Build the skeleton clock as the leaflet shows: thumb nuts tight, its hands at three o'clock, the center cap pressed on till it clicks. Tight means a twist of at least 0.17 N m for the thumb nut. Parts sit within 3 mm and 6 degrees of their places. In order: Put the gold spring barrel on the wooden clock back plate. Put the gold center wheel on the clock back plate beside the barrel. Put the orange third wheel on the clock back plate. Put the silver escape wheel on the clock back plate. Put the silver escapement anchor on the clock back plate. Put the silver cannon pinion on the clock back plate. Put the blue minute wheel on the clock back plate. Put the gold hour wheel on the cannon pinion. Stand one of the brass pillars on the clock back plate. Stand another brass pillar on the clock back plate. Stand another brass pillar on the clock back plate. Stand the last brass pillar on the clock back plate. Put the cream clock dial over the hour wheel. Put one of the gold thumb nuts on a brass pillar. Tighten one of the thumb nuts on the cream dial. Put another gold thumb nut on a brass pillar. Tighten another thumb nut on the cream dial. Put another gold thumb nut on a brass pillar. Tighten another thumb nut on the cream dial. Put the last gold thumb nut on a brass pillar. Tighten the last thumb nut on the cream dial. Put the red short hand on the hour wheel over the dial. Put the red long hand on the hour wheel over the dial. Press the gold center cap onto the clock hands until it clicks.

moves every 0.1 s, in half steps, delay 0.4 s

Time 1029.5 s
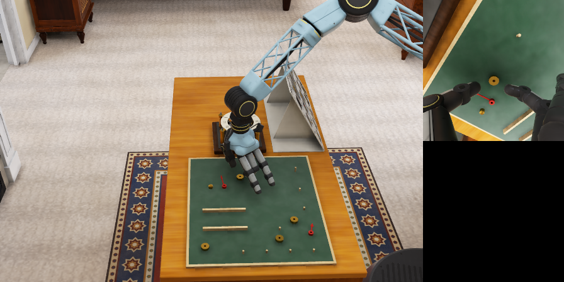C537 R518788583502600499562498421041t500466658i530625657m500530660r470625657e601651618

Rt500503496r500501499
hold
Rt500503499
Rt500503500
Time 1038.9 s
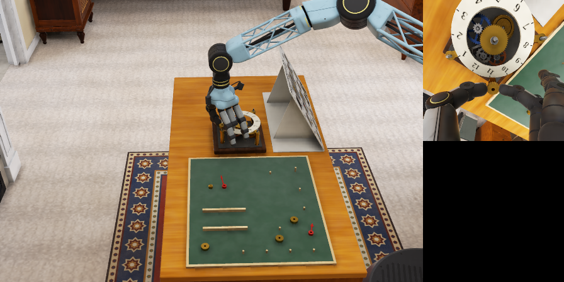C537 R503775630503600496560495420020t500476658i530600674m500520660r470600673e606663632

R497508499
hold
hold
R497504502
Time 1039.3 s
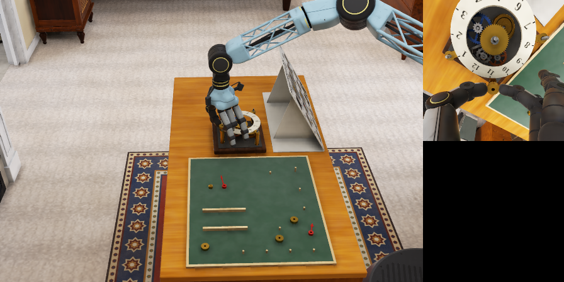C537 R503776630503600496560495420020t500476658i530600674m500520660r470600673e606663632

hold
hold
Rm500495497
hold
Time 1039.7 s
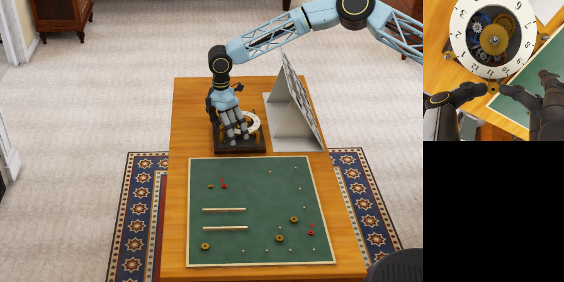C537 R503776630503600496560495420020t500476658i530600674m500520660r470600673e606663632

R497506499
R497508499
R498508501
R497508502
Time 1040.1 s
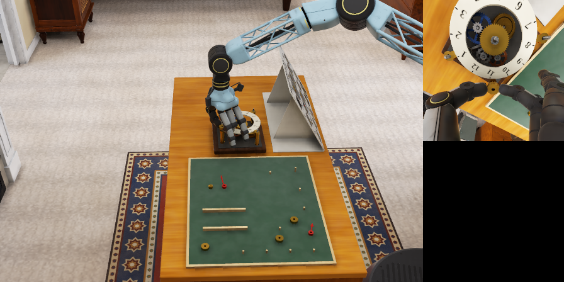C537 R503777630503600496560495420020t500476658i530600674m500520660r470600673e606664632

hold
hold
hold
R497506499499516498500t500504499m500492497
